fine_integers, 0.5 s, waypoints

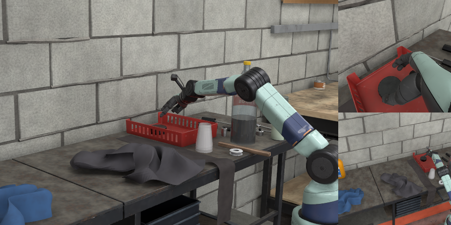R 543 -658 1008, 67 -16 -73, -18 -98 5, 70, tips 15 6 126, 23 91 126, 6 91 126, -10 40 65, -21 39 59. Camera 687 1647 1524, -7 -97 -22, -100 7 2
54263,-65776,100799,28090,-2287,11033,6965,1522,637,12569,2346,9057,12602,593,9146,12559,-1007,4020,6499,-2105,3926,5887

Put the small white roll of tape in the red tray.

42023,-51754,106538,30889,4183,4213,8015,1527,-71,12428,2337,9394,12519,592,9447,12501,-963,3988,6530,-2128,3930,5962
